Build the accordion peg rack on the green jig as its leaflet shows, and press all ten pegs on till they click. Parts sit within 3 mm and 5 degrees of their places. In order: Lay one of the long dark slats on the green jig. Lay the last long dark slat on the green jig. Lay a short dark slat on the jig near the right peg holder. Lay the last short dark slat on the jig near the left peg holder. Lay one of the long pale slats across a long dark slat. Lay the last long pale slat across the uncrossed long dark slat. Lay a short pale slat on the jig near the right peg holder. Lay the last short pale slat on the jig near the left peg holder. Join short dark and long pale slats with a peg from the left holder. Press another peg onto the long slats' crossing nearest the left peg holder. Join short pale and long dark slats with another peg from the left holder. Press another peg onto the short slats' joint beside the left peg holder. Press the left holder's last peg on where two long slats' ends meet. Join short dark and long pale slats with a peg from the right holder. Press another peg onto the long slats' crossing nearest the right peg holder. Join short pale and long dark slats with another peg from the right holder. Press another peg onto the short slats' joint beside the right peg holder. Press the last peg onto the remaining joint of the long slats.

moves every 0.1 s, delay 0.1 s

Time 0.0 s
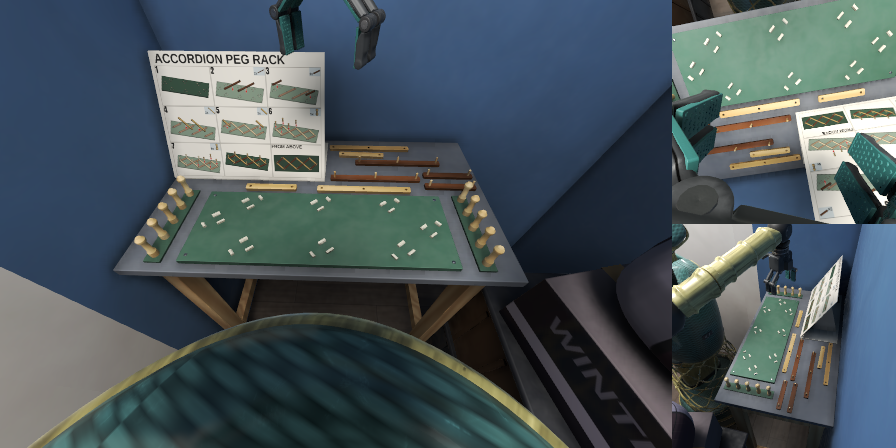C550 R499526360500600500412500547112e603490302

hold
B498500505
B494500517
B489500533
R497500499 B484499548
B480499560
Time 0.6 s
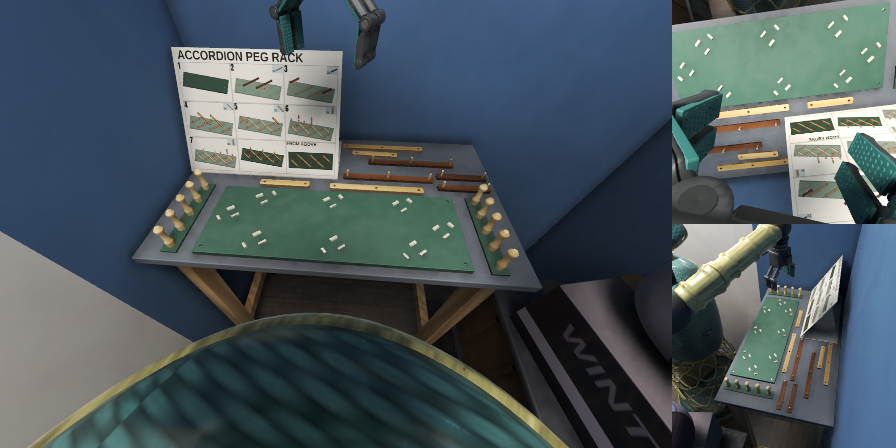C550 R499527360500600500412500547112e603490302

R498500500 B477499567
R499499500 B476498569
B477499567
B479499559
B482499550
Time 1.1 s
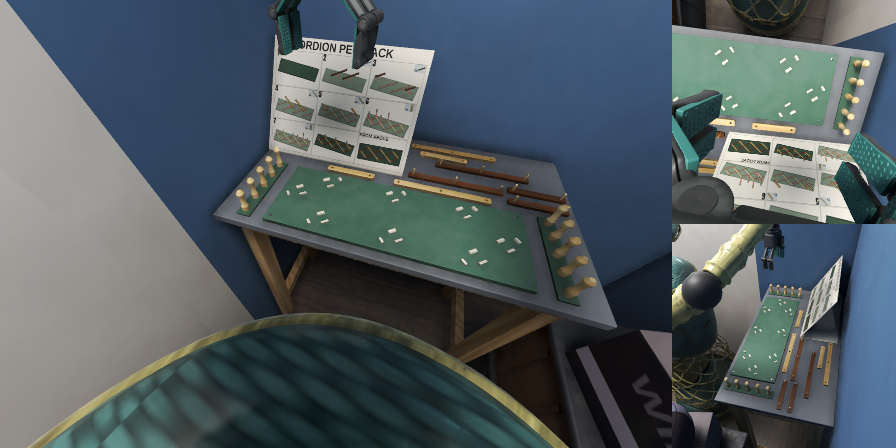C550 R499526360500600500412500547112e603489302

B487499536
R501500500 B493500519
hold
R503500500
hold
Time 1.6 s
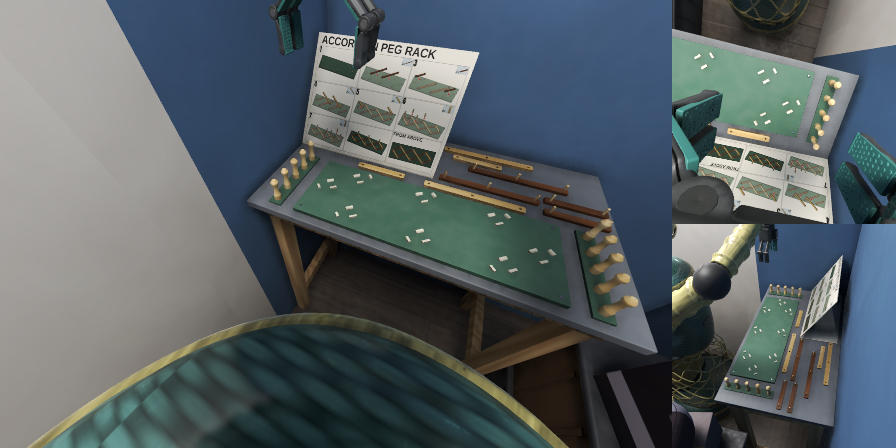C550 R499526360500600500412500547112e603489302

hold
R510505501500502500460
R522511502500505500460
R536517504500509500460
R543521505500513500460
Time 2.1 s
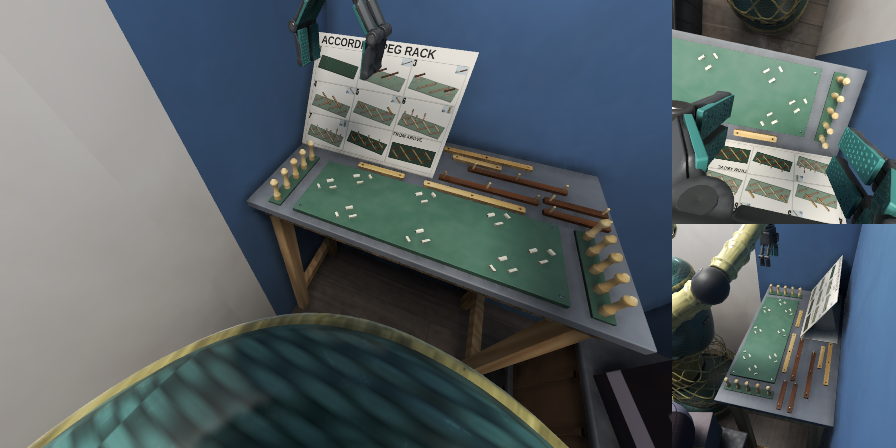C550 R508531361500600500415500553077e610492300

R546523506500516500460
R545522506500517500469
R543521506500518500500
R539521505500519500500
R537520504500519500500
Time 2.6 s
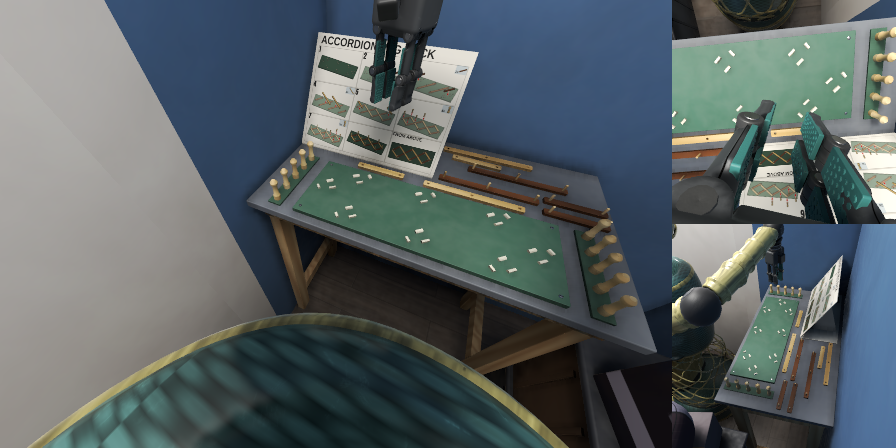C550 R531543364500600500437500578029e627496291

R536520504500518499500
R536519505500519499500
R536519505500519500500
R536519504500518500500
R537520504500518500500
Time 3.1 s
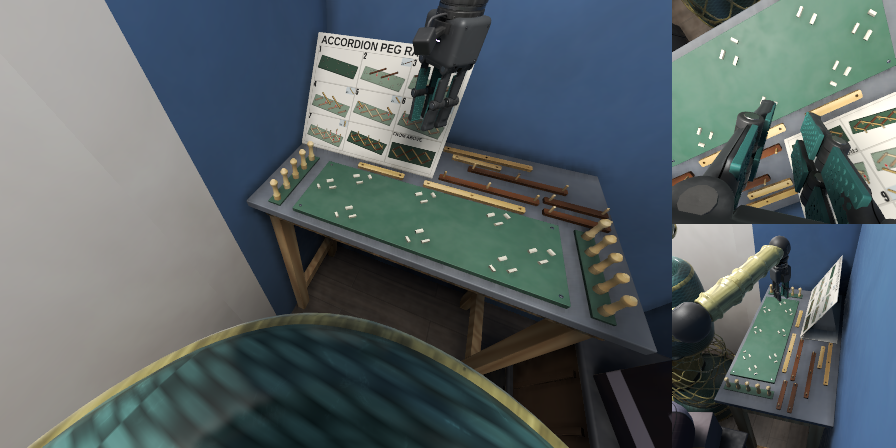C550 R553555367500600500470500595029e638500283

R536520505500519500500
R536521506500519500500
R537522507500519499500
R538523507500518499500
R539524507500518500500
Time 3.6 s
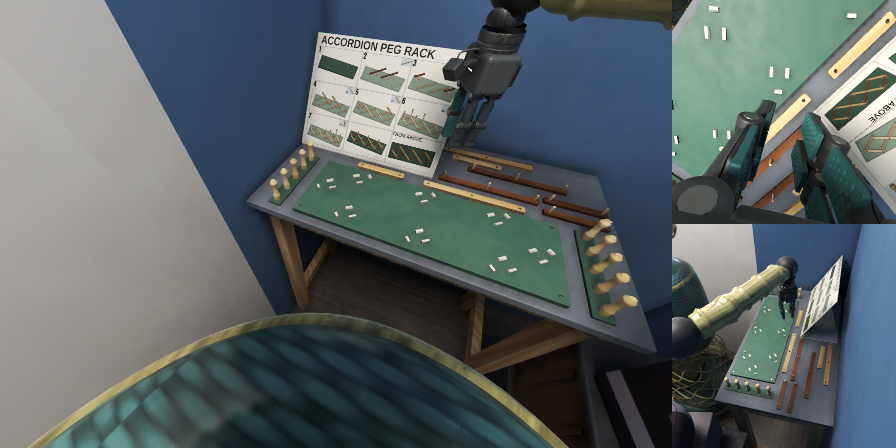C550 R571565370500600500502500600029e647505277

R542526507500518500500
R544528506500518499500
R544529505500517499500
R541531505501514500500
R536533505501511500500
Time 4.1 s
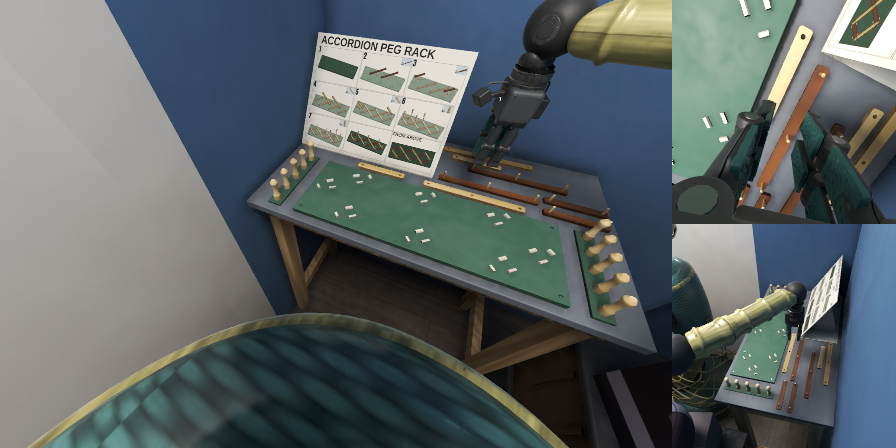C550 R594581373500600500533500595029e655512271

R529531504500508499500
R520526504500505499500
R512519502500503500500
R506513500
R502507499
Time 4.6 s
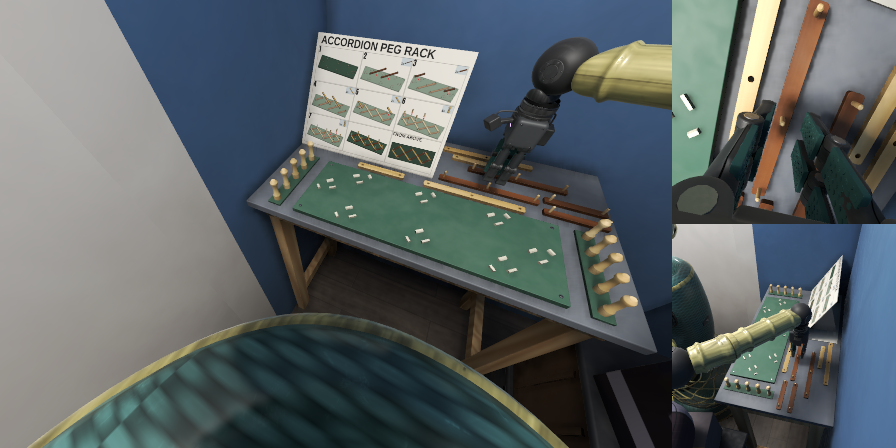C550 R604594375499600499541501591029e659518270

hold
R499500500
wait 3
R499499500
hold
hold
R499500500
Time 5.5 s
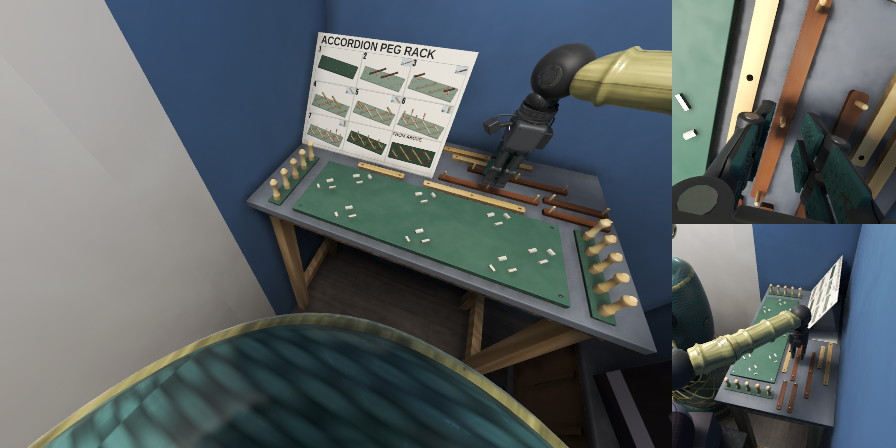C550 R604594375500600500541501591029e659518269

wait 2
R499505499
R499511499500501499500
R499515499
R499515499
R499512499
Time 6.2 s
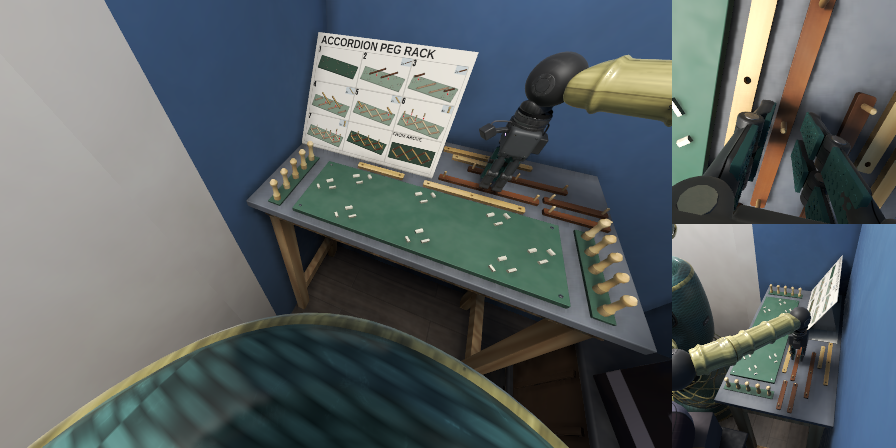C550 R604599374501600499542500591029e660520271

R500509500
hold
hold
R500500500500500500471
R500500500
hold
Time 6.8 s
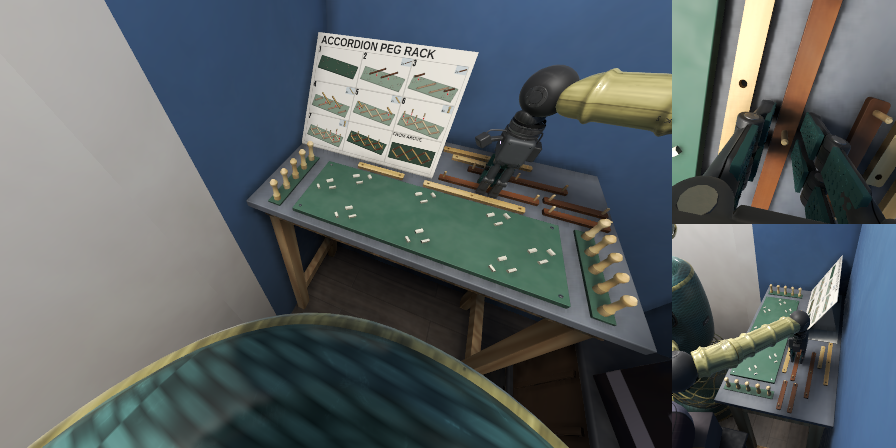C550 R604603374500600499542500591029e660521271

hold
hold
hold
hold
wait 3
R499490499
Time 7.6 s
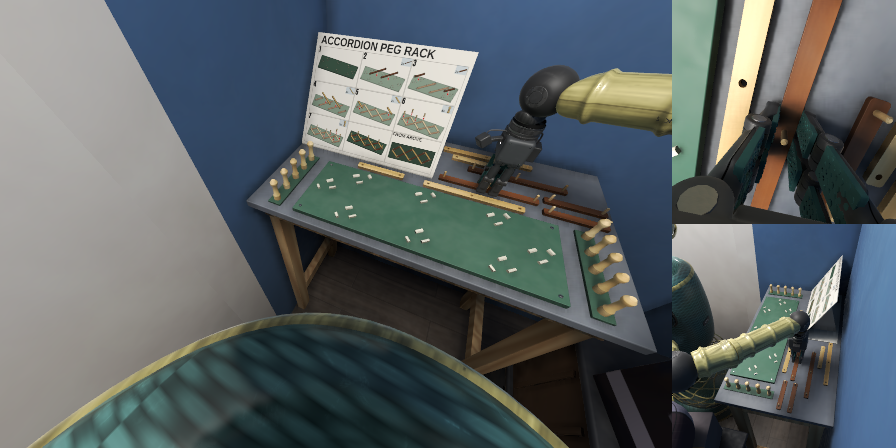C550 R604602374500600499542500591019e660521271

R497480497500499500500
R490475488501497500500
R480478478500495500500
R467485474500491500500
R457491475499487500500e496494501
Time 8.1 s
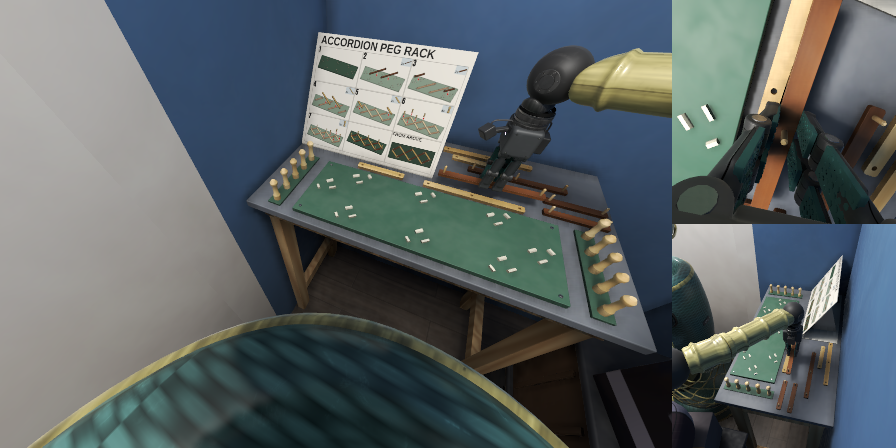C550 R593592365501600501532499595019e659515266

R449496480499484500500
R445498486499483500500
R442499490499482501500
R441500492499482501500
R444501494500482501500
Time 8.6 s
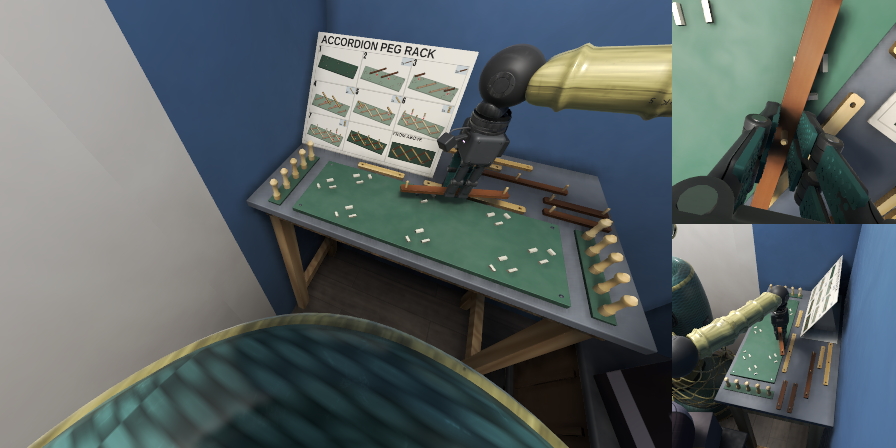C550 R567591359501600500504500600019e651511276

R446502495500482501500
R447502498500484501500
R449503500500487500500
R456505501500490500500
R467508500500493500500
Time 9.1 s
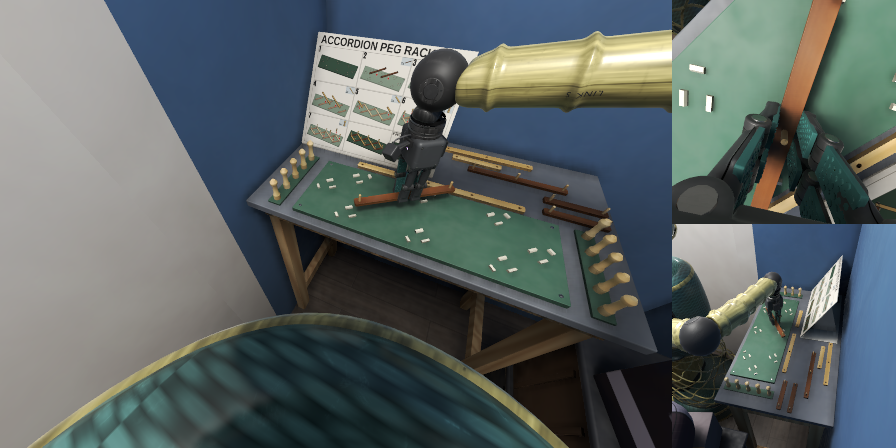C550 R540593357501600500477501597019e637509292

R480510500500496501500
R490510500
R496507500
hold
hold
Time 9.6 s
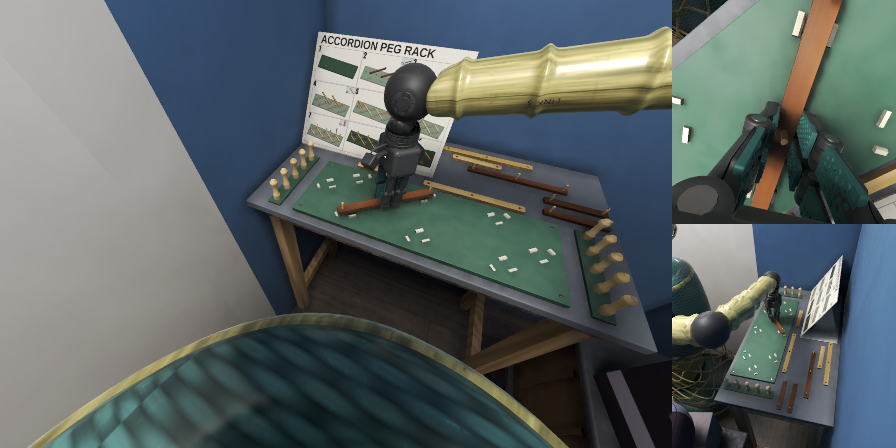C550 R534597357500600500474500596019e634511297

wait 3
R500501500
R501502500
R501503500
R500504499501500500500
R500505499
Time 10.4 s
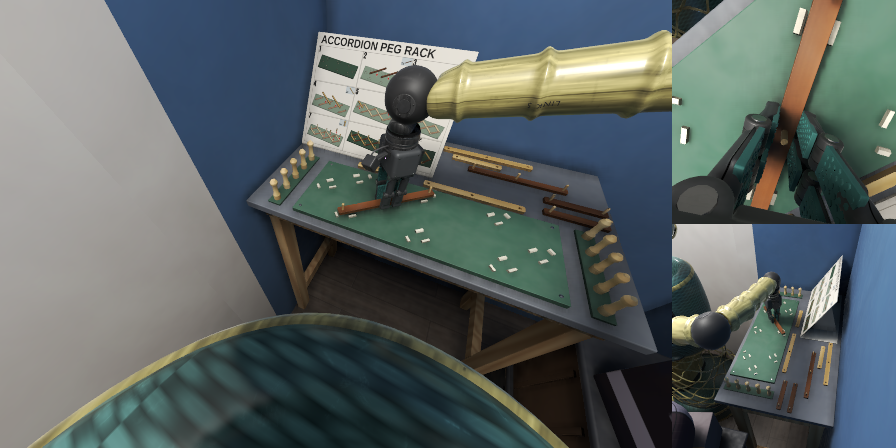C550 R534598357500600500474500596019e634511297

R500505500
R500504501
hold
hold
hold
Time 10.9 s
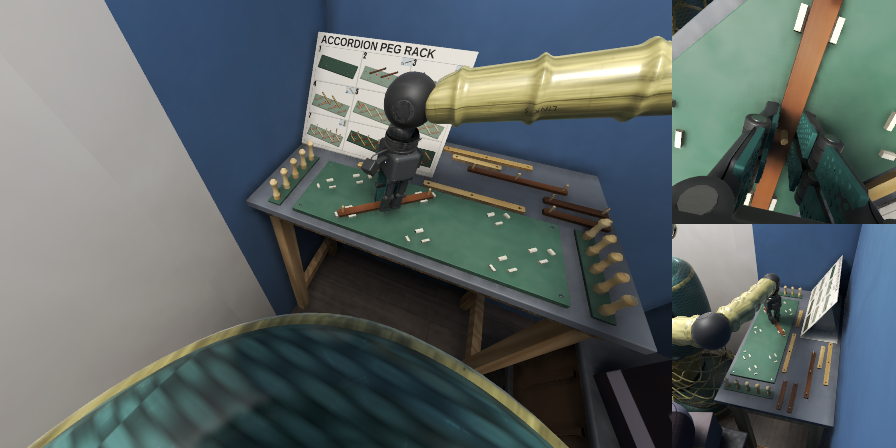C550 R534599357501600501474500596019e634512297

R499500500500500500515
R499500500500500500509
hold
hold
R500498499
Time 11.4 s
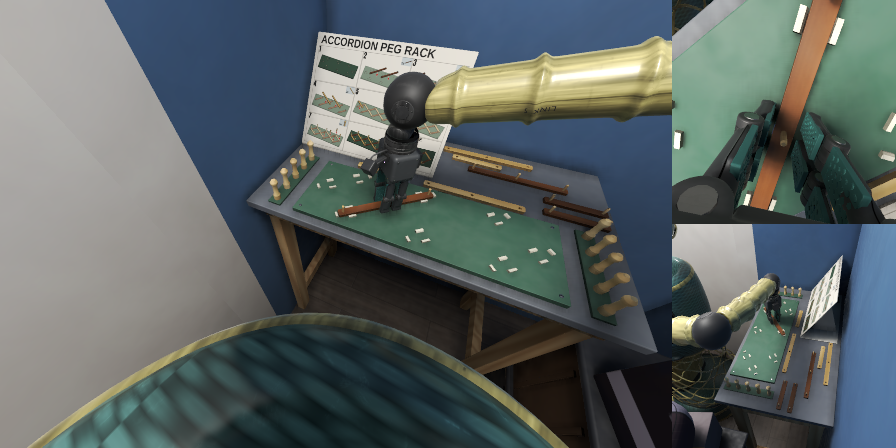C550 R534599357501600501474500596029e634512297

R500490499
R502481501
R512477505500502500500
R525478508499504500500
R539485512499506500500
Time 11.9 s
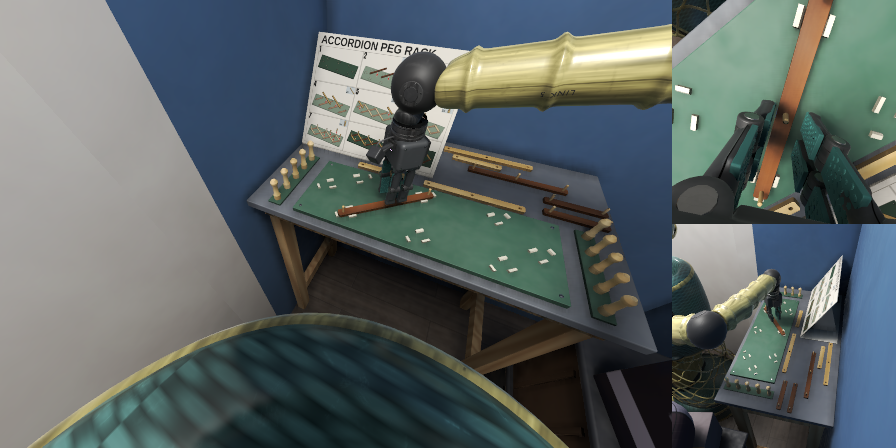C550 R542590360501600500477500597029e637509292

R548493515500508500500
R553499515500510500500
R554502514500512500500e525511479
R553502514500513500500
R552503515500513499500
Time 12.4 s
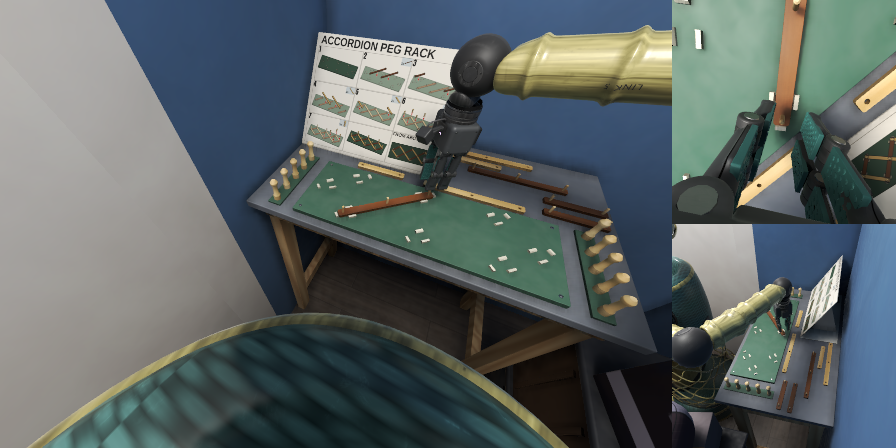C550 R567590367500600500496500600029e649514281

R551502516500514499500
R551500516500514499500
R553498515500514499500
R553497515500514500500
R552498514501513500500
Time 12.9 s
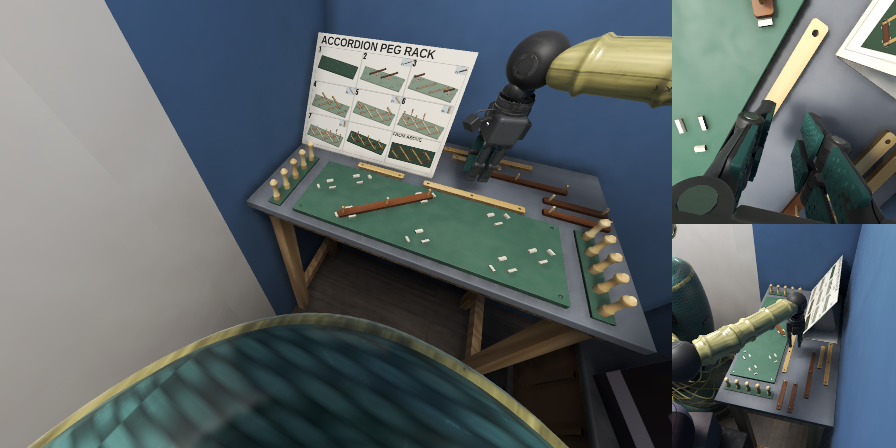C550 R598589376499600499524501597029e657517273

R551500513501512499500
R549501513500510499500
R546503514500509499500
R540506513500507499500
R532509509500505499500
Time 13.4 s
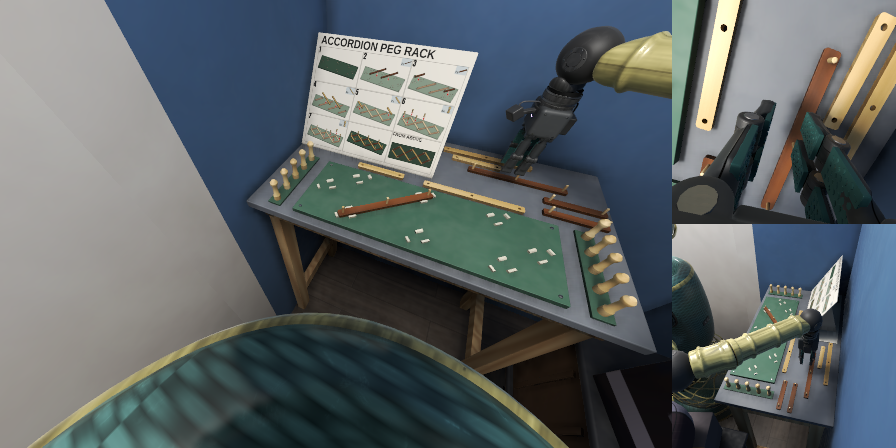C550 R621591382500600499539501592029e660521270

R521511505
R511511502501501499500
R503507501
hold
R499499500500500500500
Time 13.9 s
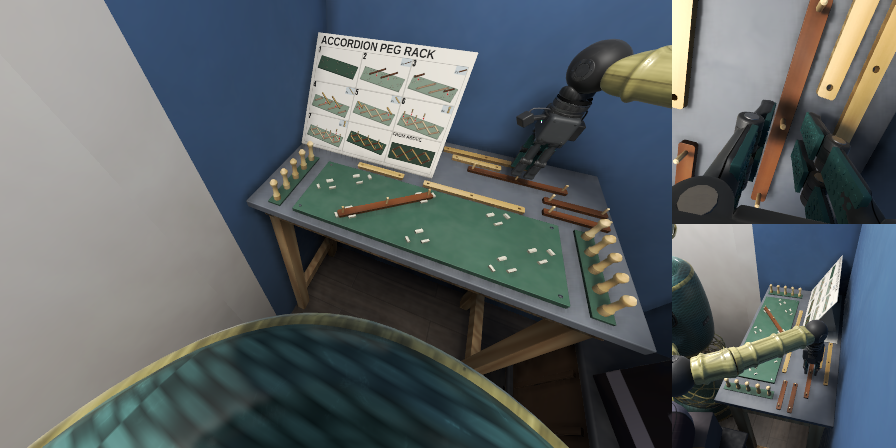C550 R627595384500600500541500591029e662523270

hold
R500500500
R499505500
R498510499
R498514499
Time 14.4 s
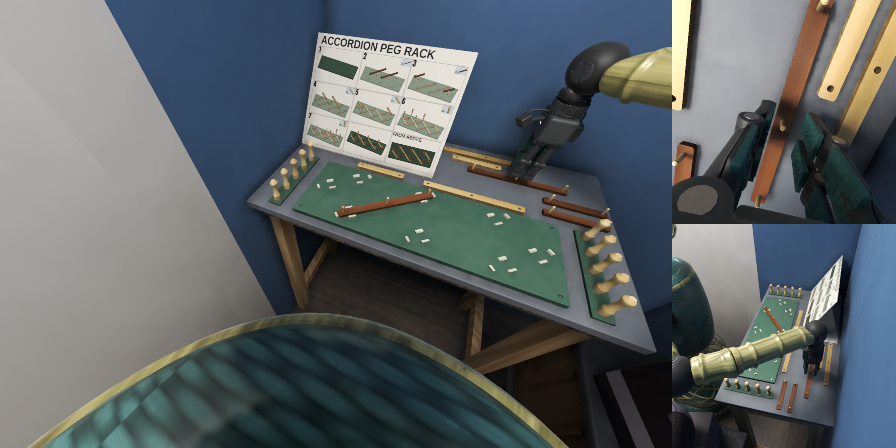C550 R627598384500600500541500591029e662524270

R499515498
R499513499
R500508499
R500504500
hold
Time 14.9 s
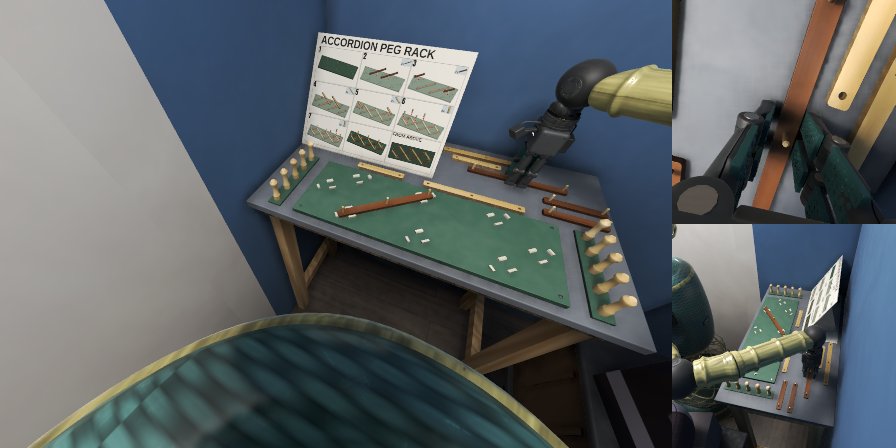C550 R627603383500600500541500591029e662526270

hold
R500499500500500500471
hold
hold
hold
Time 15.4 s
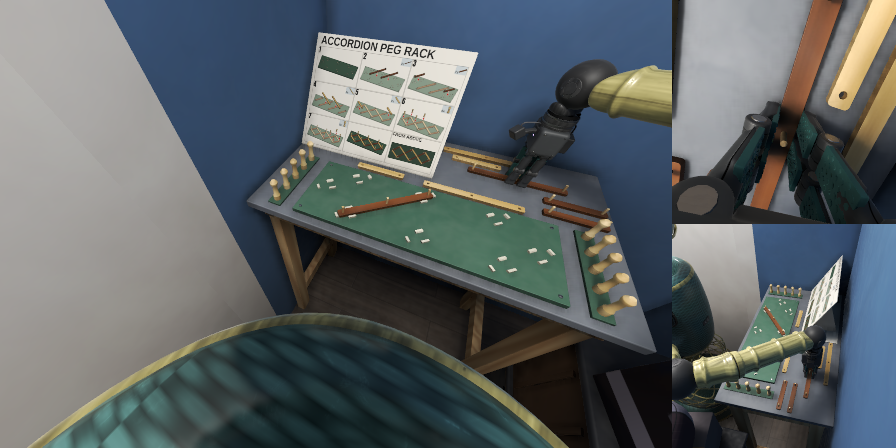C550 R627603383500600500541500591019e663526270

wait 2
R499490499
R497481498
R489477491500497500500
R479480483500494500500
R469485475500491500500e503493487
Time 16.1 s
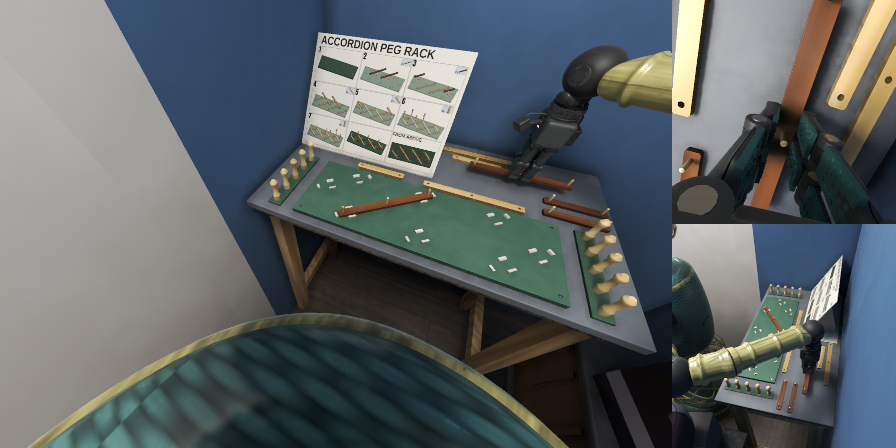C550 R622595379500600500537500593019e662522267

R462491470499487500500
R460496468499484500500
R460498468499483501500
R460499469499483501500
R459499469499482501500
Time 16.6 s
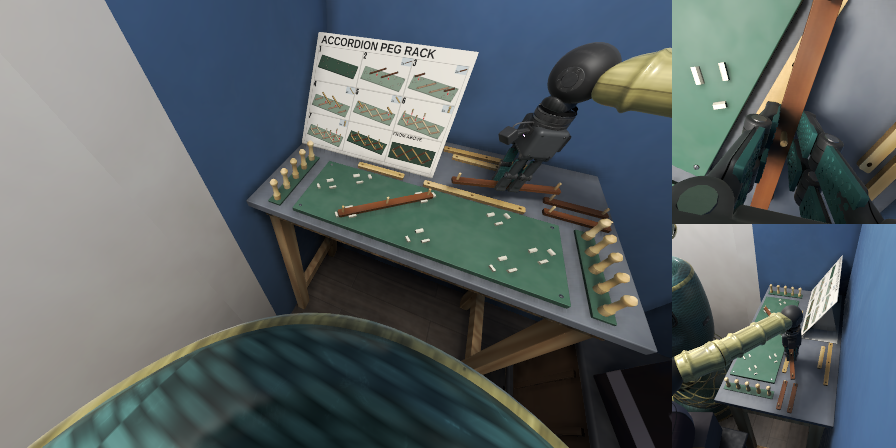C550 R600592361501600500507500600019e664519261

R458499467499482501500
R459499466500482500500
R459502467500484500500
R460506469499486501500e499500504
R467509475499490501500e499503506
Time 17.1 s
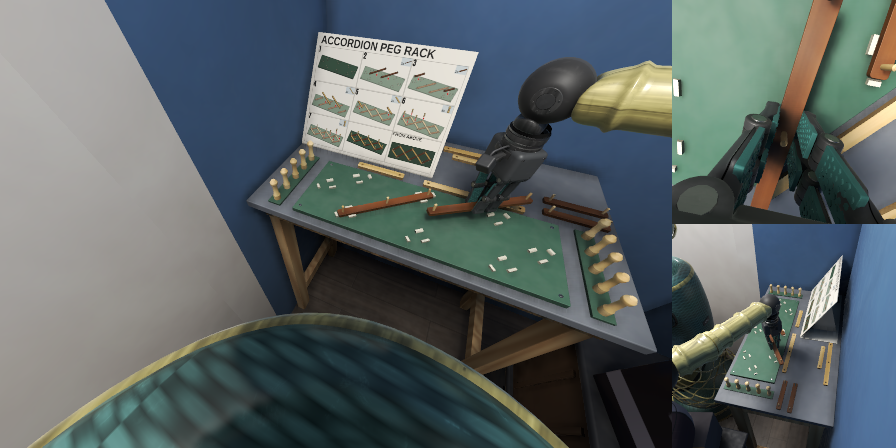C550 R581593345501600501480500598019e663517260

R476511481499493501500
R485511487
R492509492
R497505497500499500500
R499502499500499500500
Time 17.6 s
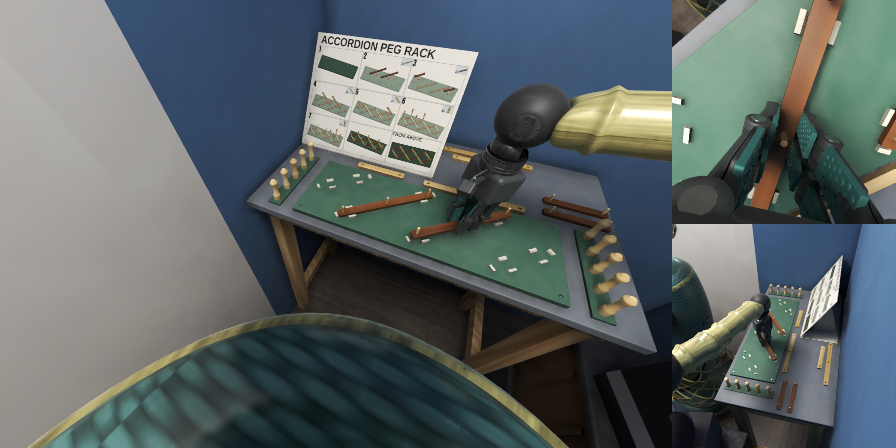C550 R573598339500600500474500596019e663518262

hold
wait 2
R499500501
hold
R499502501
R499503500
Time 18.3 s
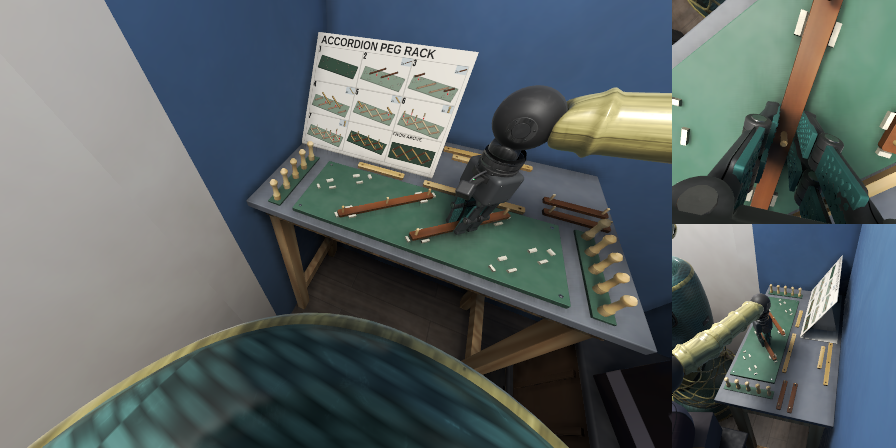C550 R573598339500600500473500596019e663518262

R499504500
R499504500
R499503501
R499502500
hold
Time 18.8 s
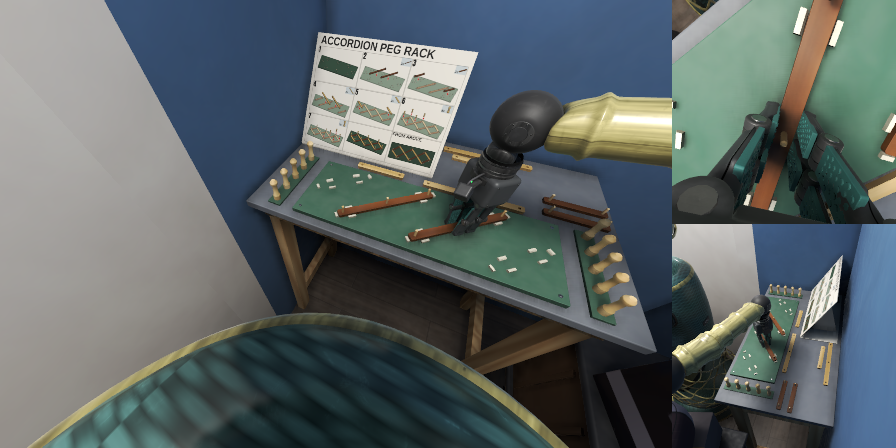C550 R573599339500600500473500596019e663518263

hold
R500500500500500500500
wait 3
R499500500500500500514
R499500500500500500509
hold
hold
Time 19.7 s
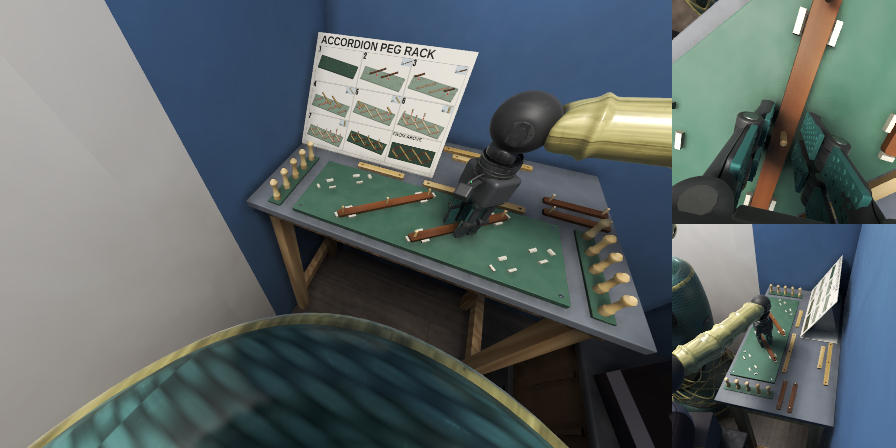C550 R573599339500600500473500596028e663518263

R500496500
R500488500
R505481501500501500500
R516478505500503499500
R530480508500506500500
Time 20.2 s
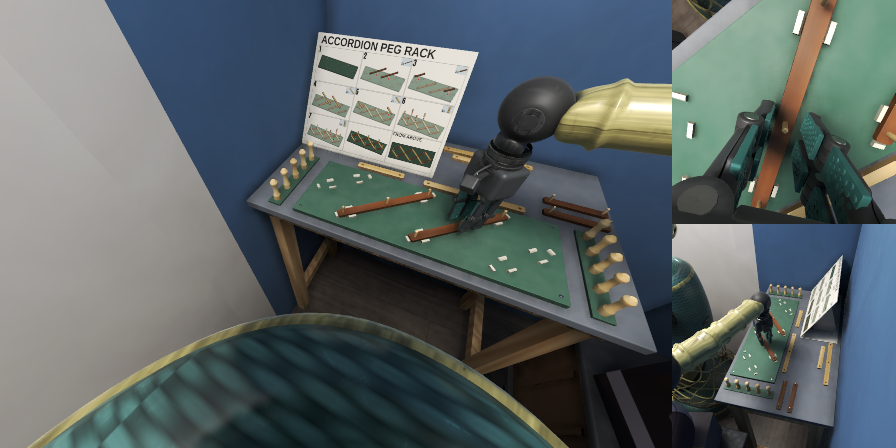C550 R578591341500600500476500597028e663516259

R542486509500510500500
R549492508500513500500
R552498509500516499500
R553501510500517499500
R555502507500518499500
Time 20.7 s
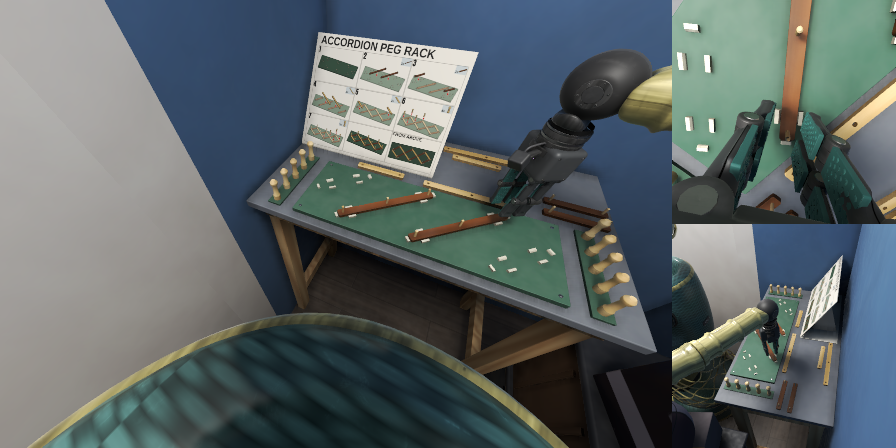C550 R602589345500600500500500600028e669519246

R556500504500518499500e511512477
R555500503500518499500
R554501504500517500500
R552502503500515499500
R548504501500513499500
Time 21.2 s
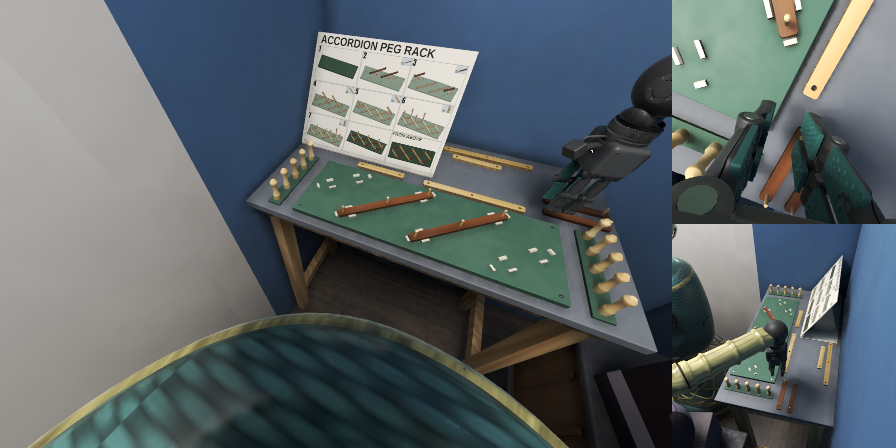C550 R634589347499600499533501594028e674524235

R540508501500510499500
R530512500500506499500
R518513500500503499500
R508510500
R502505500
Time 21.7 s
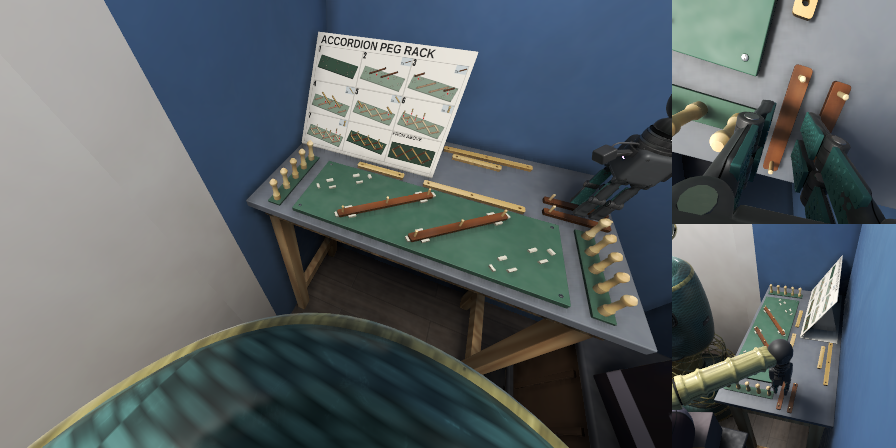C550 R645594347499600499541501591029e676528232

hold
hold
hold
R500504500
R501510499501501500500
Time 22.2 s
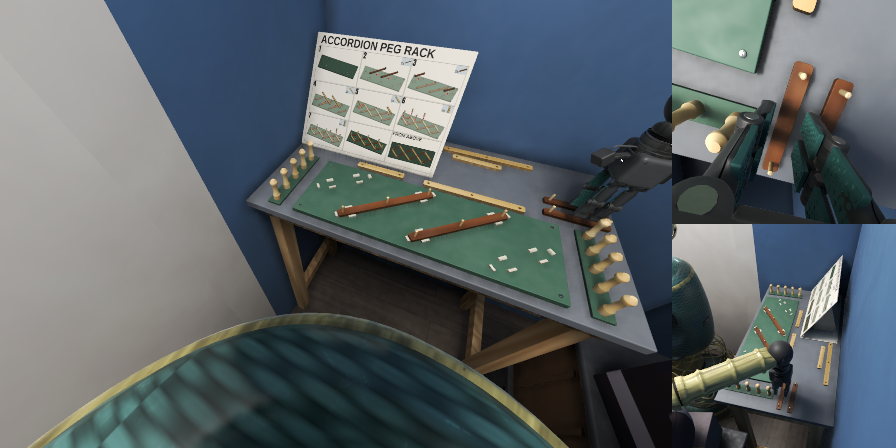C550 R646596347500600500541500591029e676528232

R501514500
R500514501
R499511501
R499508500
R500504499
